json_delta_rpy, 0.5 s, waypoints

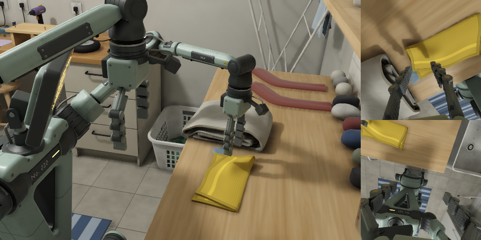R 398 -86 268, 0 0 -100, 0 -100 0, 116. L 582 246 69, 0 0 -100, -34 -94 0, 55. Camera 628 -669 629, -20 86 -47, 97 23 2

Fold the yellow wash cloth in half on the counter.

{"right": {"position": {"x": -0.1, "y": 0.2, "z": -0.1}}, "left": {"position": {"x": -0.9, "y": 5.2, "z": -37.0}, "rotation": {"roll": 0.5, "pitch": -0.4, "yaw": -0.1}}}
